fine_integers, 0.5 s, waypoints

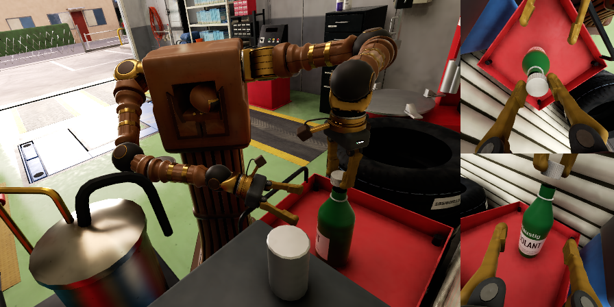R 456 279 940, 26 93 -26, 96 -27 0, 100. L 479 370 1039, 0 0 -100, -95 -31 0, 36. Camera 955 197 1395, -85 -11 -51, -6 99 -12
45582,27881,93966,-16186,-12314,-12424,10000,47919,36976,103853,-25384,18496,-4,3589

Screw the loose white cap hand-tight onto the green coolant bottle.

45505,27920,94006,-16163,-12312,-12421,10000,48136,37058,103609,-25438,18404,-16,27
